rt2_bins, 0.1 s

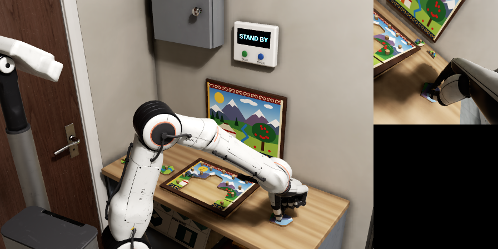R 546 -290 30, 5 0 -100, 100 -9 5, 0, tips 21 53 177, 23 81 178, 9 61 101, -14 57 90, -30 57 81. Base. Camera -583 -567 952, 78 44 -45, 47 -88 -5

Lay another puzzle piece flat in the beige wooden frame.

0 128 128 128 128 128 128 254 128 128 128 128 128 128 128 128 127 128 128 127 128 128 128 128 128 128
